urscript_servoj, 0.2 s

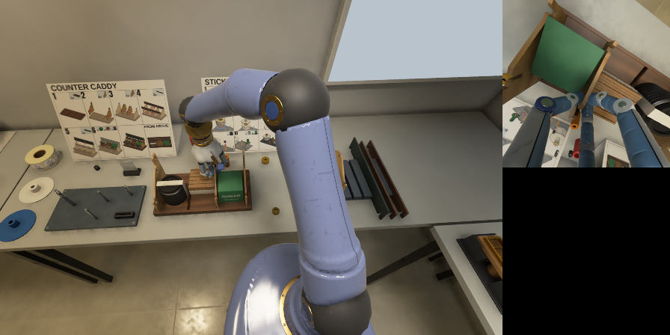R joints -14 37 25 94 -22 56 -42, 478 250 118, 0 -6 -100, -1 100 -6, 2, tips 0 -12 146, 7 5 145, -4 5 145. Torso joints 487. Base. Camera 13 147 743, 60 -3 -80, -5 -100 0
servoj([-0.2506, 0.6457, 0.4388, 1.6454, -0.3779, 0.9729, -0.7375])
rq_move(252)
set_thumb([0.000, -0.012, 0.146])
set_index([0.007, 0.005, 0.145])
set_middle([-0.004, 0.005, 0.145])
set_torso([0.487])
set_base([0.000, 0.000, 0.0000])

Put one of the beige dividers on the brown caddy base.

servoj([-0.2510, 0.6455, 0.4381, 1.6472, -0.3788, 0.9707, -0.7365])
rq_move(255)
set_base([0.000, 0.000, 0.0003])
